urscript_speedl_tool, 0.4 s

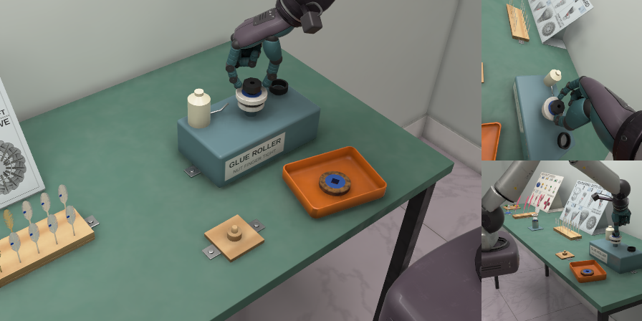R 45 646 937, 0 100 -1, -100 0 8, 22, tips 11 21 125, 21 71 125, 7 45 70, -10 42 61, -22 41 55. Camera 791, 3 66 75, 100 -4 0

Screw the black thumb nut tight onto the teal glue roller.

speedl(in_tool([0.000, 0.000, 0.000, 0.00, 0.00, 0.00]), a=5)
rq_move(255)
set_thumb([0.003, 0.038, -0.002])
set_index([0.001, -0.037, -0.005])
set_middle([0.000, 0.000, 0.000])
set_ring([0.000, 0.000, 0.000])
set_little([0.000, 0.000, 0.000])
